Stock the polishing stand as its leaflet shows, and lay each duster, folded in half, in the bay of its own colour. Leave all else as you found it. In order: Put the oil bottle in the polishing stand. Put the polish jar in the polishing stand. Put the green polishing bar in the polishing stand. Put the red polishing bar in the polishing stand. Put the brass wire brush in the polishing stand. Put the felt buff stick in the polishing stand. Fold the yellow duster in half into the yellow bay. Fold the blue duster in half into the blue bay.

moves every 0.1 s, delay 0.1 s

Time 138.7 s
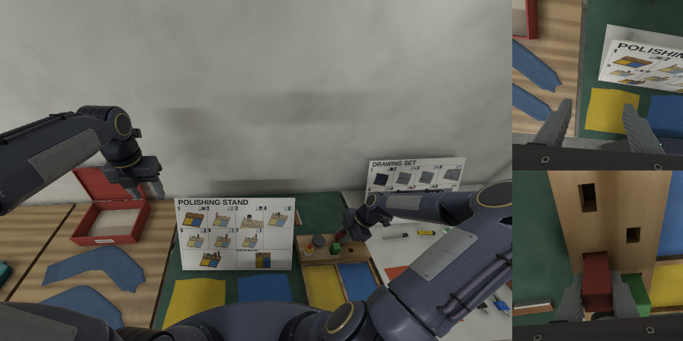C545 R582686342470595498507500400026e607568295 L426611333500600500600500509056e422537256

R500505500
R500505500
R499505500
R499505499
R500499499
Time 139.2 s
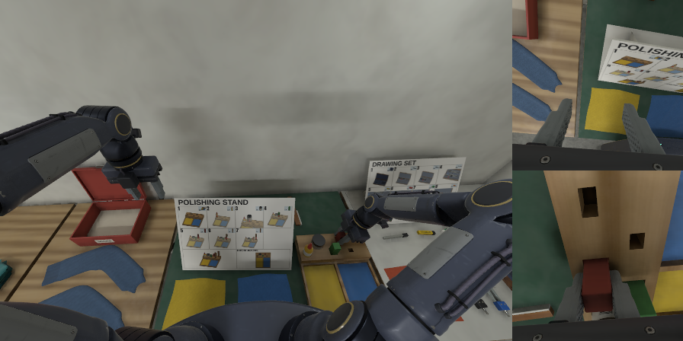C545 R582689342470596498507500400026e608570297 L426611333500600500600500509056e422537256

R500498499
hold
hold
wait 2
R499499499500500500524
hold
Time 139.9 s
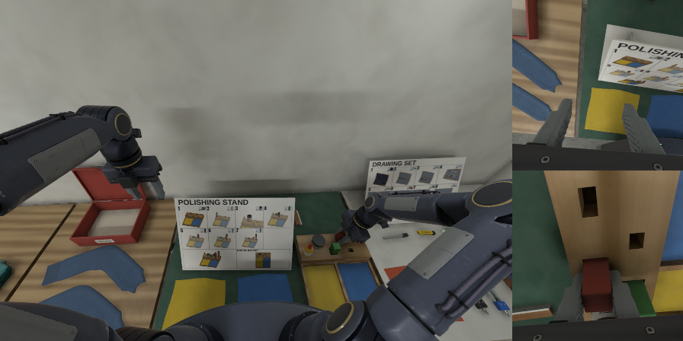C545 R582688342470595498507500400026e608570297 L426611333500600500600500509056e422537256

hold
hold
hold
hold
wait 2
R504479500500500499500
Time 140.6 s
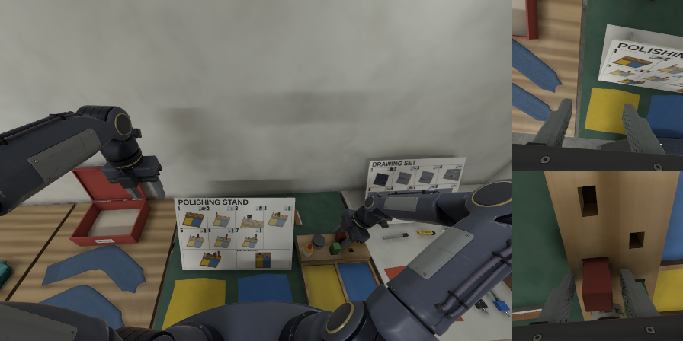C545 R582688342470595498507500400050e608570297 L426611333500600500600500509056e422537256

R508460500500499498500
R505457496501496496500
R499463493501493495500
R496464493501492494500
R495465493501493493500
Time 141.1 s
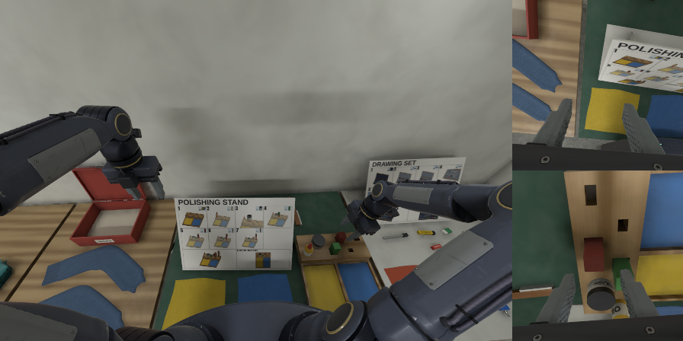C545 R584668340478597498515501401050e600556287 L426611333500600500600500509056e422537256

R495465493501493493500
R496468493500493494500
R497480495500495497500
hold
R500499499
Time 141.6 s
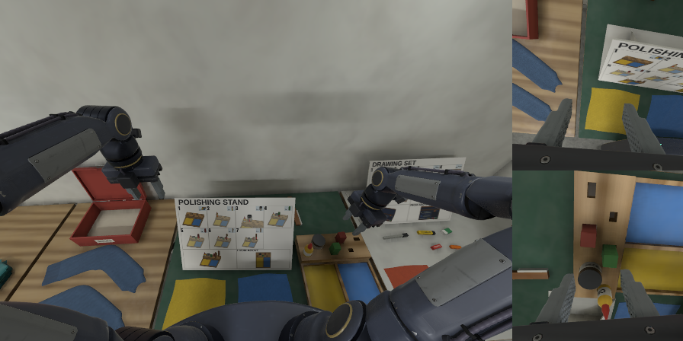C545 R582656338486599497524501403050e594548280 L426611333500600500600500509056e422537256

hold
L499500500500501500493
L498501508502507499500
L497503516504514499500
L497505521505517499504
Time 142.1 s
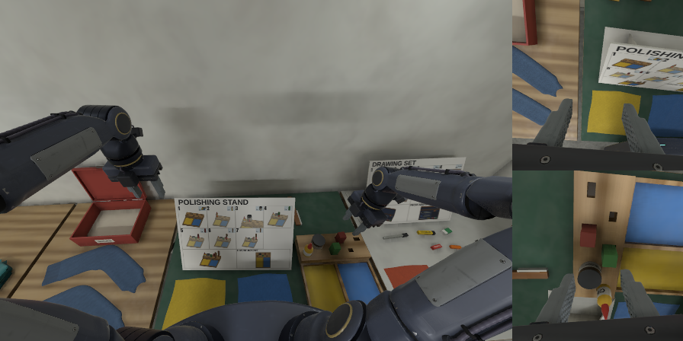C545 R582656338486599497524500403050e594548280 L425611337501600503600499498049e422537259

L496506521505517499500
L496505522505517498500
L497505521505517498500
L497505521505517499500
L496505522505517499500
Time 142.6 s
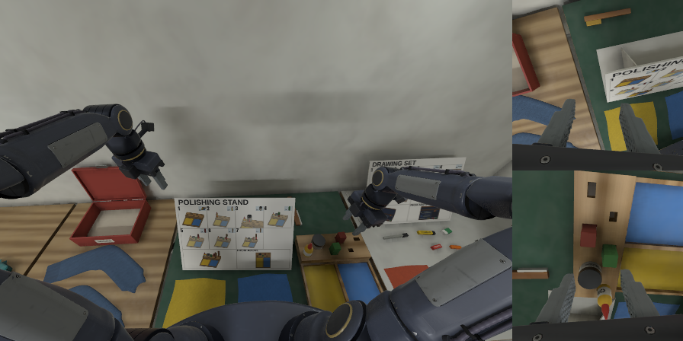C545 R582656338486599497524500403050e594548280 L424614348505599509595498470049e422539265

L497506521505517499500
L497506520505517498500
L499507518505516497500
L500509518505516497500
L502512516506516495500
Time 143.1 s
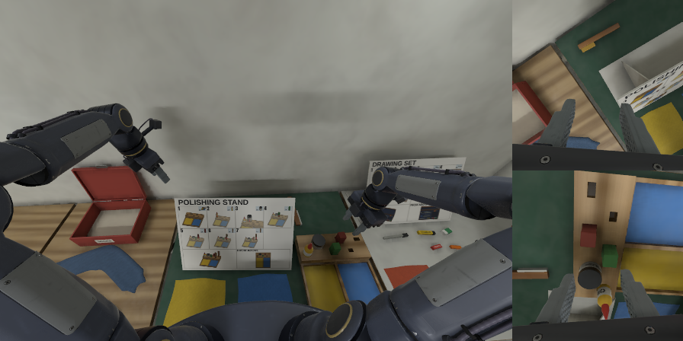C545 R582656338486599497524500403050e594548280 L422619360514598516579499439049e419543275

L502514514506515492500
L504516513506514491500
L505518513505514491500
L506518512505514491500
L505518512505515491500
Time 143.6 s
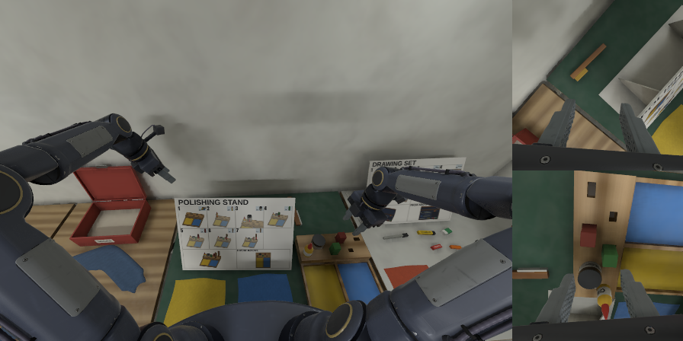C545 R582656338486599497524500403050e594548279 L425628368533592519559495419049e413549283

L505518512506514491500
L505518511506514491500
L505518511506515491500
L505518510505515491500
L505519510505514491500
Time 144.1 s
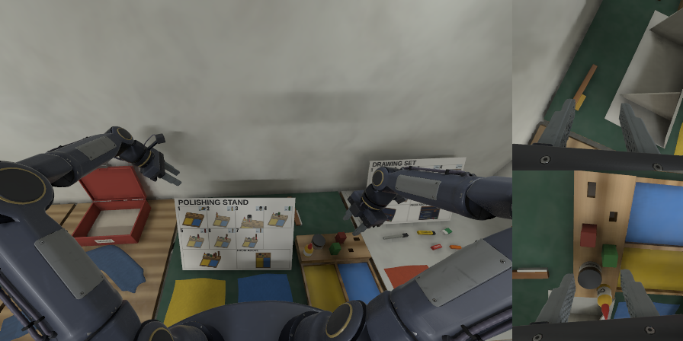C545 R582656338486599497524500403050e594548279 L427638375553583516534496406049e405561293

L506521510505514491500
L508525509505511491500
L509529508504507491500
L511535507503504490500
L511540507502501490500
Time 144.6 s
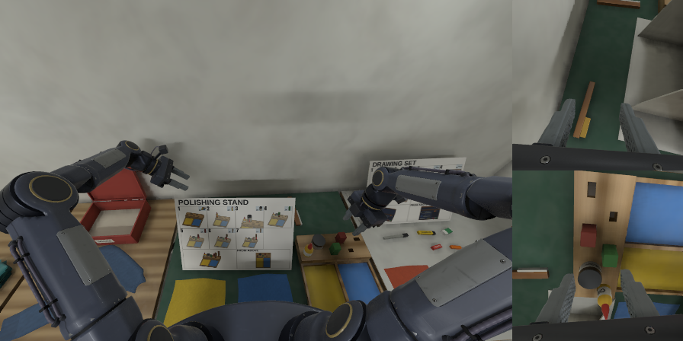C545 R582656338486599497524501403050e594548279 L432653380569572511516500401049e399578303

L511542507502499490500
L511544506502499491500
L511544505501500494500
L511545504501500497500
L510546504
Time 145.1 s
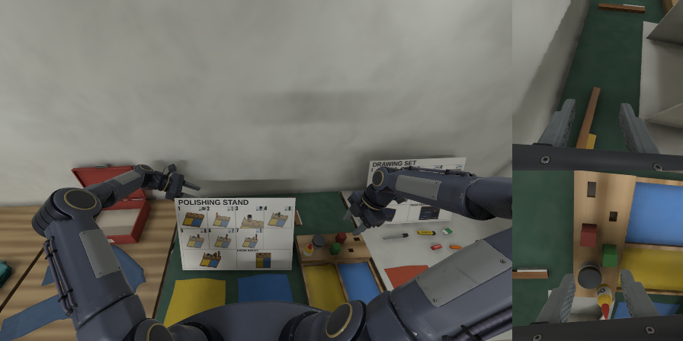C545 R582656338486599497524500403050e594548279 L438677384578562513516500401049e396599310

L507541504
L505525502500500500500
L502509500
hold
hold
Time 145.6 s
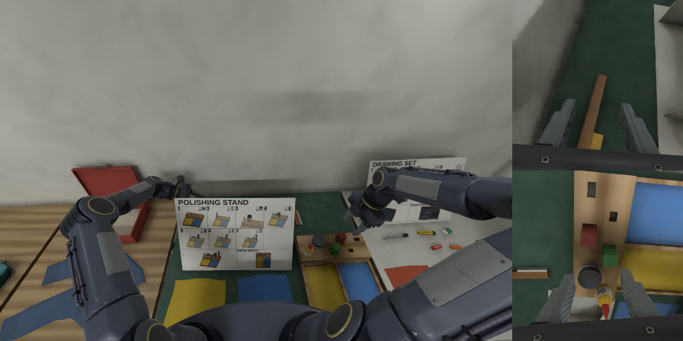C545 R582656338486599497524500403050e594548279 L440689385578561513516500401049e397608313

L506513501
L512526502
L510526501
L503517500
L500508499500499501500
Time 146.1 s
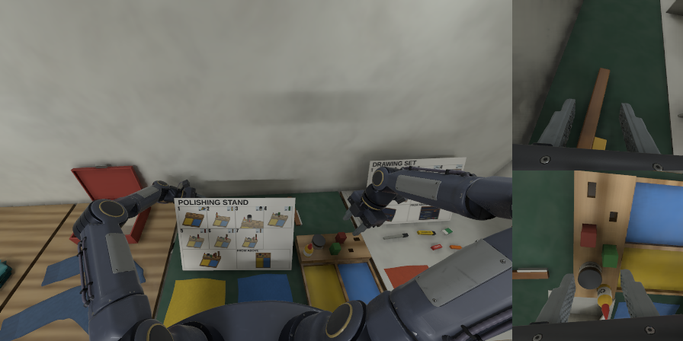C545 R582656338486599497524500403050e594548279 L443698386578561513516500401049e400616315

hold
hold
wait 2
L500500499
L500501499
L500502498
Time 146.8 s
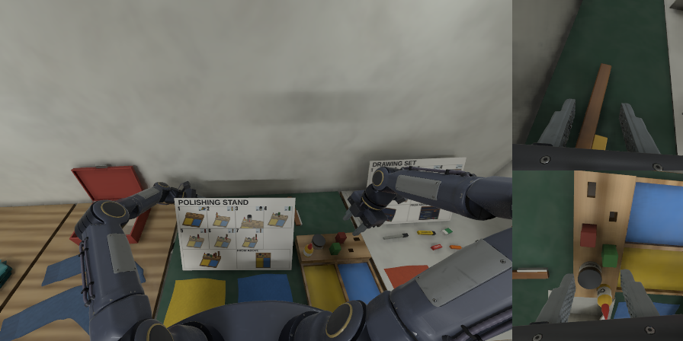C545 R582656338486599497524500403050e594548279 L443699386577562513517500401049e400616315

L500502498
L500502498
L500503499
L500503499
L500502499
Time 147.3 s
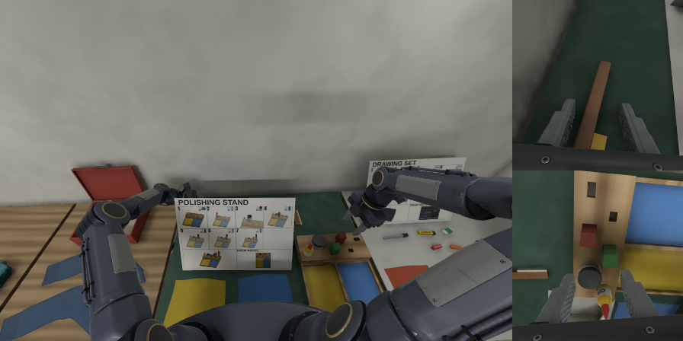C545 R582656338486599497524500403050e594548279 L443701386577562513517500401049e400617315

hold
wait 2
L500499499500500500493
L499498499
hold
L500499499500500500493
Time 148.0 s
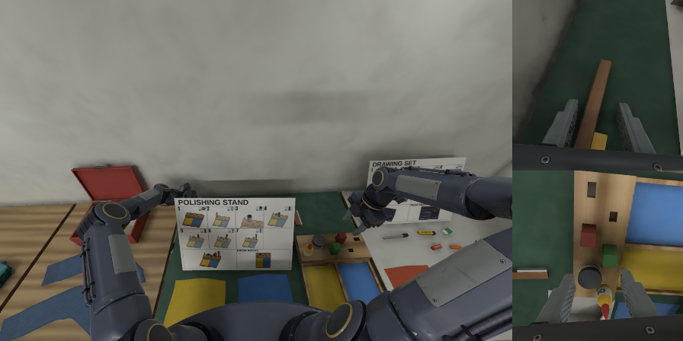C545 R582656338486599497524500403050e594548279 L443701386577562513517500401042e400617315

hold
L500499499500500500493
hold
L500499499500500500493
hold
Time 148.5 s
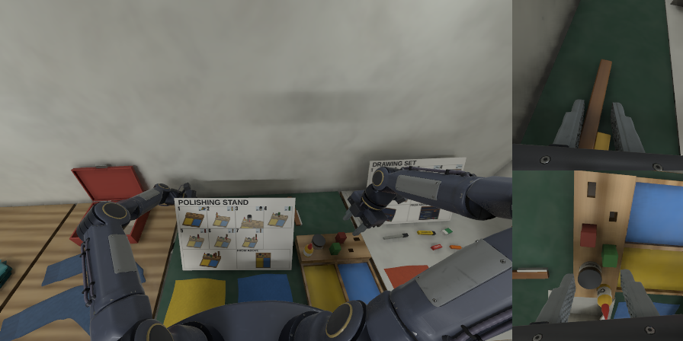C545 R582656338486599497524500403050e594548279 L443701386577562513517500401023e400617315

L500499499500500500493
hold
L500499499500500500494
hold
L500499499500500500494
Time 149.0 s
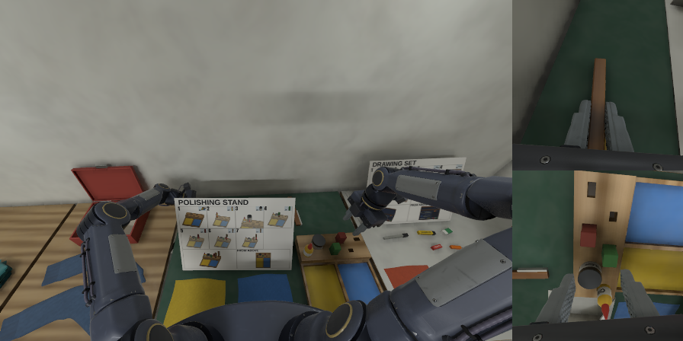C545 R582656338486599497524500403050e594548279 L443701386577562513517500401015e400617315

L500499499500500500504
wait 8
L501500499
hold
hold
L500489498
L499479497501501500500
L498473497
L498474497
L497469497
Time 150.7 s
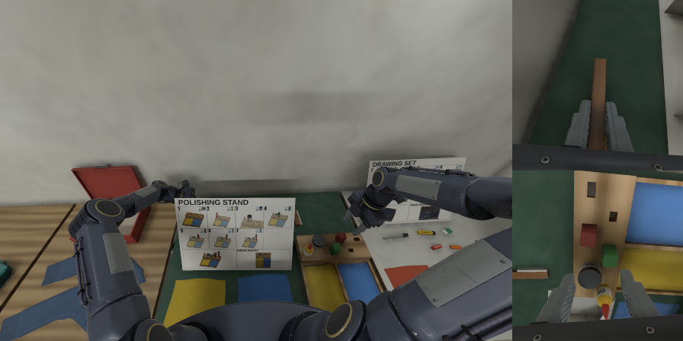C545 R582656338486599497524500403050e594548279 L443694385577562513516500401015e398611314

L496466496
L495463494e497472492
L495464493e498473491
L494463493e498474490
L494465493e498475490
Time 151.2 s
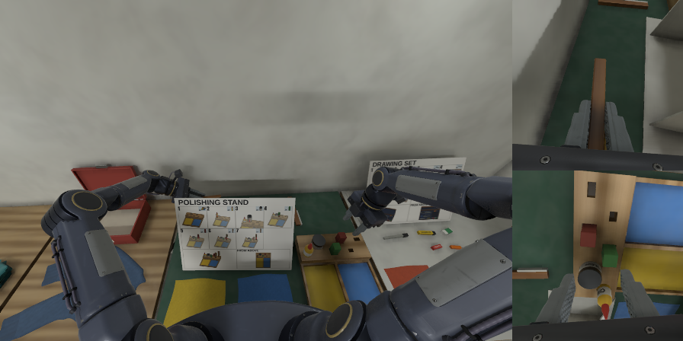C545 R582656338486599497524500403050e594548279 L440676383577562513516501401015e396597309

L495465494497497502500
L497467494493494505500
L499467494491493507500
L499466495491493507500
L498466496491492507500
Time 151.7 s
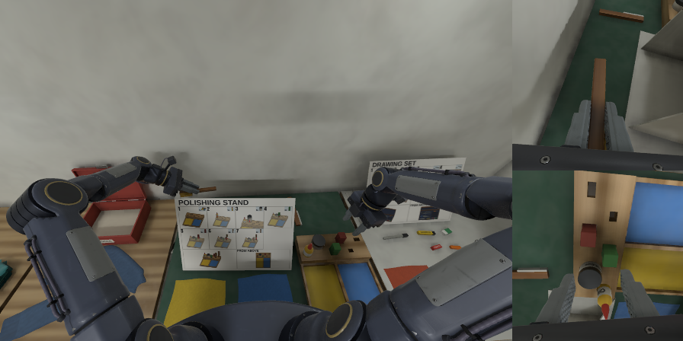C545 R582656338486599497524500403050e594548279 L438657380571569513525492404015e400577303

L499467496491492507500
L505467495490492508500
L512469493490491509500
L515472493490491509500
L515472493489491509500
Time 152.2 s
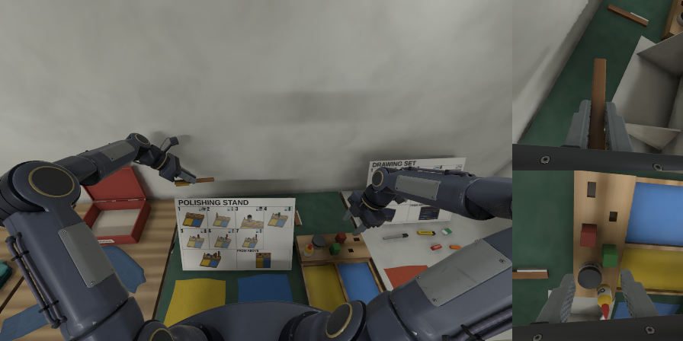C545 R582656338486599497524500403050e594548279 L440642378560579511541481411015e408564299

L515472492488491509500
L516472491489491509500
L516472491489491509500
L515473492490491508500
L508483495494494505500
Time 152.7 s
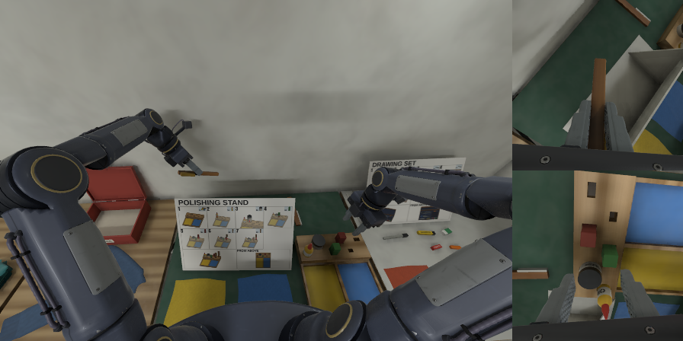C545 R582656338486599497524500403050e594548280 L449627374545589502559472424015e420555297

hold
hold
L500500499
hold
hold
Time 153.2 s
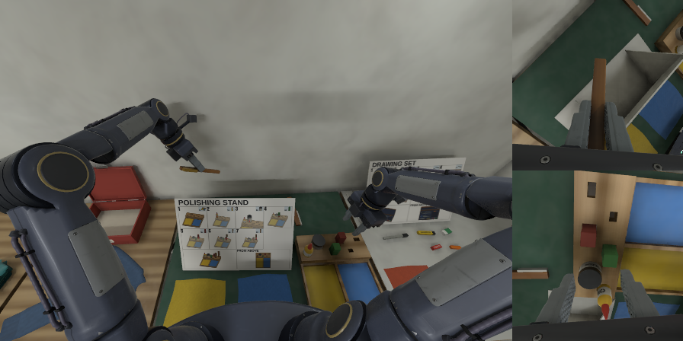C545 R582656338486599497524500403050e594548279 L451623373541591499564471429015e423553297

B500497500
B500488500
B499476501
B498463501
B498453501
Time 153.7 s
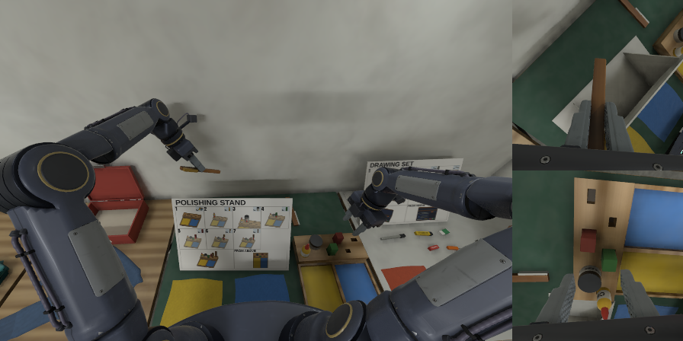C545 R583656338486599497524500403050e597548279 L451623373541591499564470429015e427553297

B498444501
B498439501
B497436501
B497437501
L500499498 B498442501
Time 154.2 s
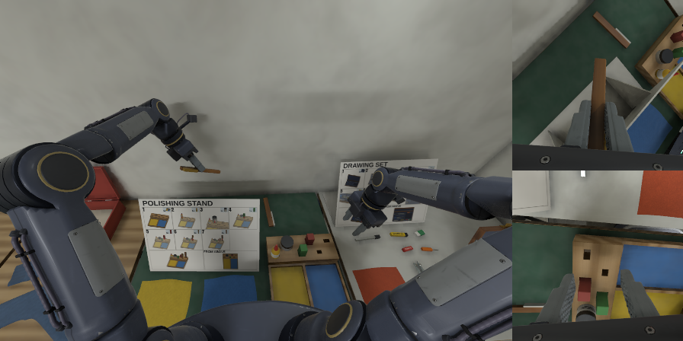C545 R582656338486599497524500403050e597548279 L451623373541591499564471429015e426553297

B498448501
B498455501
B499466501
B500478501
hold
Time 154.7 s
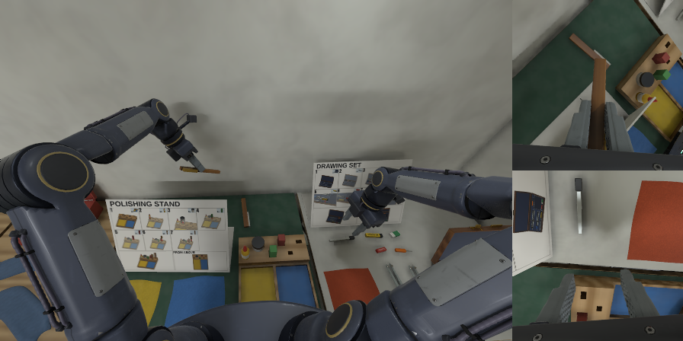C545 R581656338486599497524501403050e592548280 L450623373541591499564471429015e422553297

hold
hold
hold
hold
hold
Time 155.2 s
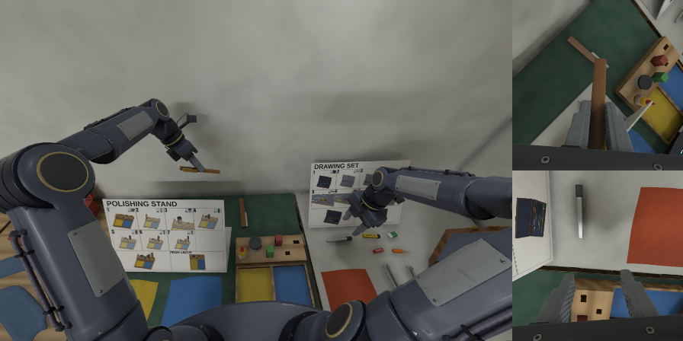C545 R582656338486599497524500403050e594548279 L451623373541591499564470429015e423553297

hold
L501499498499499500500
L513500495496496504500
L526502491492493507500
L532503489490492508500
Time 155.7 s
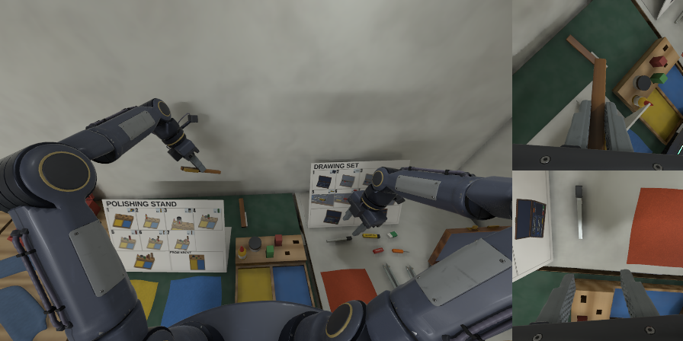C545 R582656338486599497524500403050e594548279 L455623372538592497568470433015e427553298

L532504490489491509500
L532503490489491509500
L532503490490491509500
L533503489490491508500
L533503490489491508500
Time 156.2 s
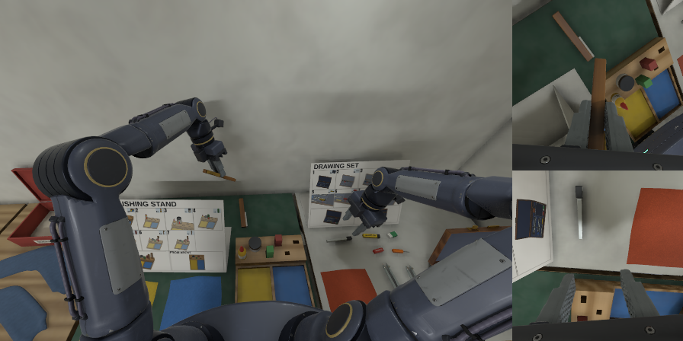C545 R582656338486599497524500403050e594548279 L470625368526595484581470450015e438553302

L531503490489491508500
L530503489490491508500
L530503488490491508500
L531503488489491509500
L531502489489491509500
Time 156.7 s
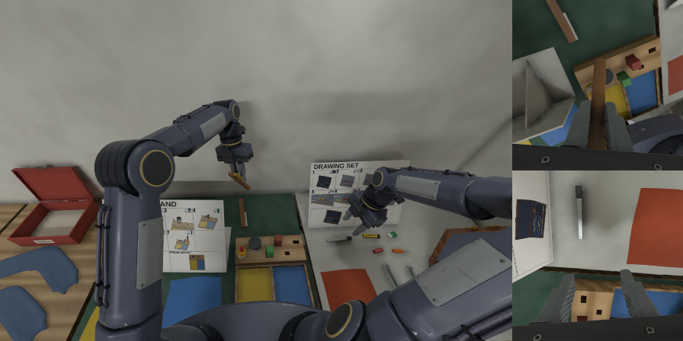C545 R582656338486599497524500403050e593548279 L489627363514593467593476472015e455560310

L532503487490491508500
L531511480491492507500
L530519474491493506500
L530523472492493506500
L530524473492493506500
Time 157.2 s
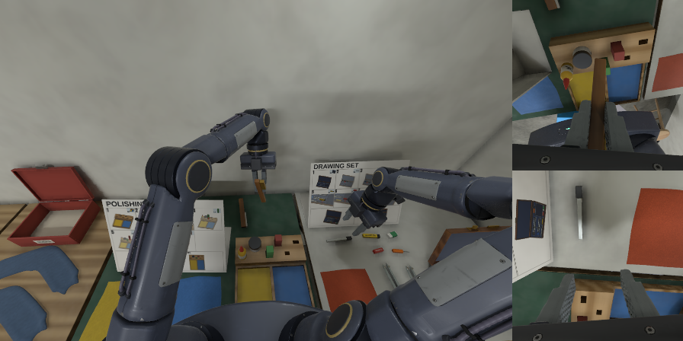C545 R582656338486599497524500403050e593548279 L507633353507587452599487490015e468567313

L530525472492494506500
L529524472493494506500
L530523471493493506500
L528523473493493505500
L521527476495496503500
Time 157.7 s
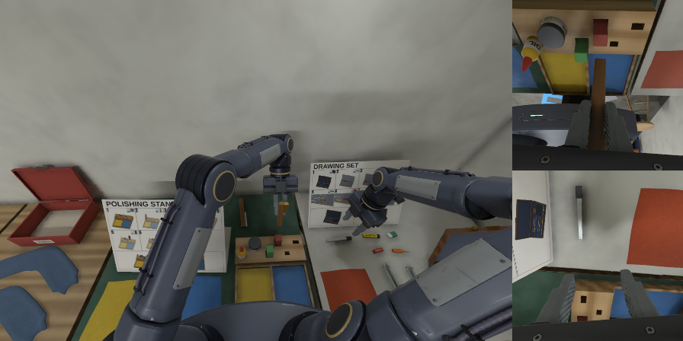C545 R582656338486599497524500403050e593548279 L524647339504580441600498504015e479574314

L512529480
L508531481
L506530483
L502531489
L499530495
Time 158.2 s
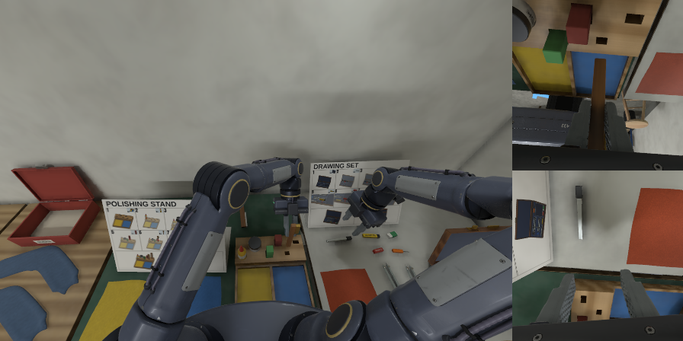C545 R582656338486599497524500403050e593548279 L530662330504578438600500506015e483577314

L498519499
hold
hold
L499499499
hold
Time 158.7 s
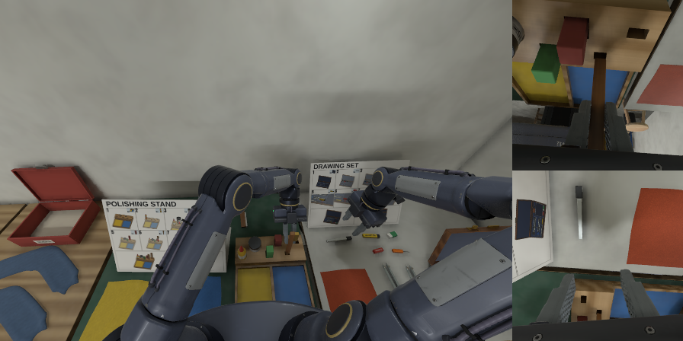C545 R582656338486599497524500403050e593548279 L530670329504579438600500506015e484581316

hold
L498500499
L498501499
hold
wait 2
L500502498
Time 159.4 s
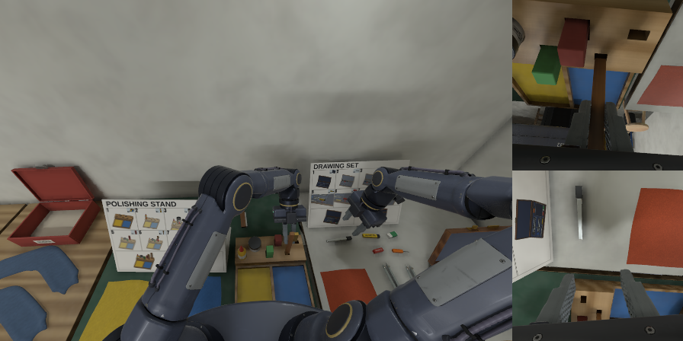C545 R582656338486599497524500403050e593548279 L530670329504579438600500506015e484581316

L500505498
hold
hold
L499499499
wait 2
L500500499
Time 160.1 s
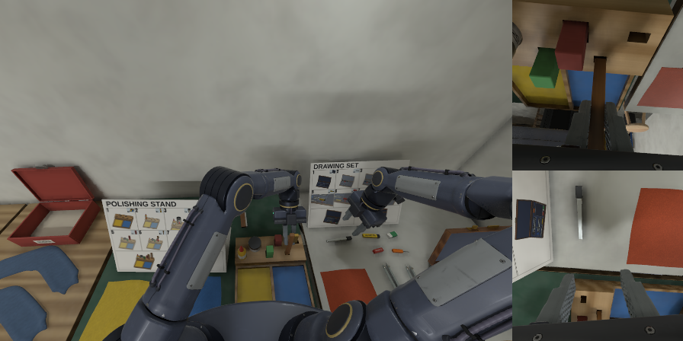C545 R582656338486599497524500403050e593548279 L530672329504579438600500506015e485582316

L500501498
L500503498
L499504499
L499504499
L499505499
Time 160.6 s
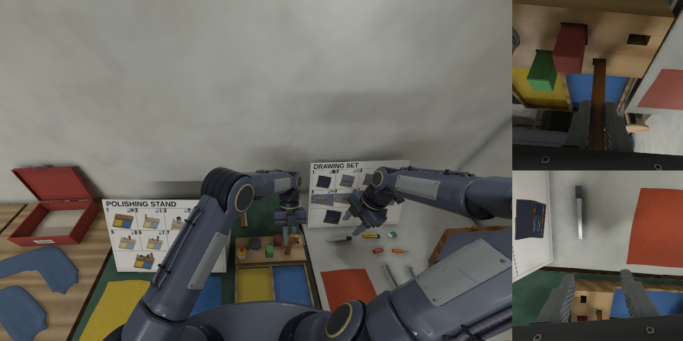C545 R582656338486599497524500403050e593548279 L530674329504578438600500506015e485583316

L500505499
L500505499
L500505499
L500505500
L500505500
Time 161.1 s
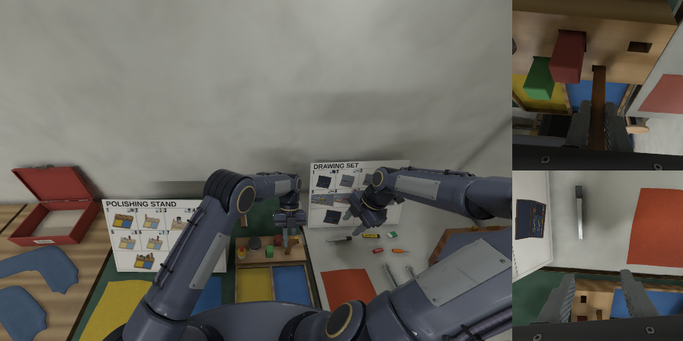C545 R582656338486599497524500403050e593548279 L531677329503578438600500506015e486585317

L500505499
L500505498
L500506498
L500506499
L500506499
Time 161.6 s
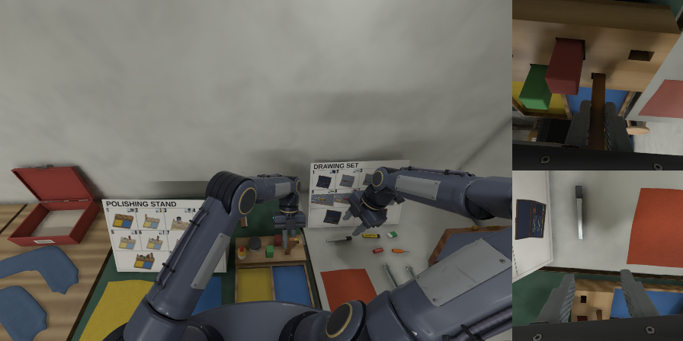C545 R582656338486599497524500403050e593548279 L531680329503578438600501506015e486588318

L500505499
L500505499
L500505499
L500505499
L500498499
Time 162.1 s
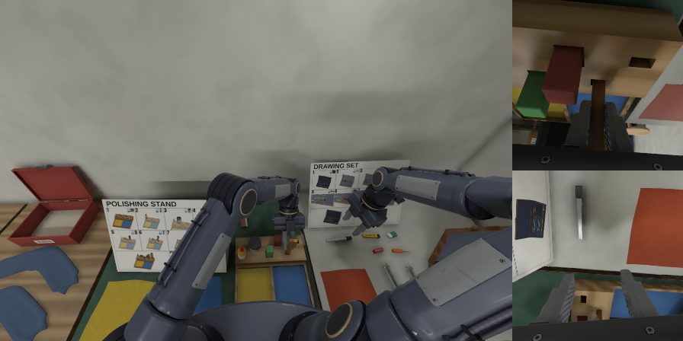C545 R582656338486599497524501403050e593548280 L531682329503578438600500506015e487589318

hold
hold
hold
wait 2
L500498499500499500515
L500498499500499500509
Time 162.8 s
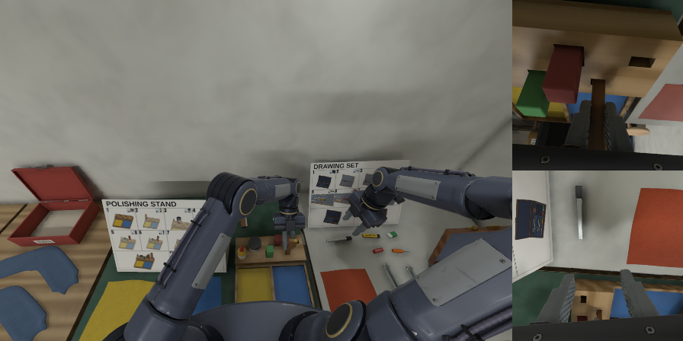C545 R582656338486599497524500403050e593548279 L531682329503579438600501506015e487588318

L500498499500500499500
hold
hold
hold
hold
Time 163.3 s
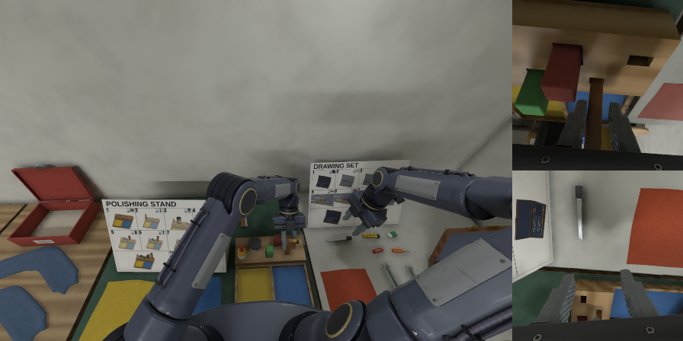C545 R582656338486599497524500403050e593548279 L531681329504579438600500506024e486588318

hold
L499488509
L498476518
L497473521
L496476518
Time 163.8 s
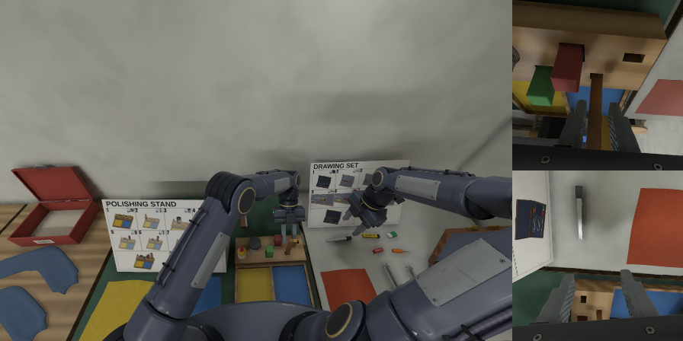C545 R582656338486599497524500403050e593548279 L530675334504579438600500506024e486588318

L496476516
L496478514
L497486508
hold
hold
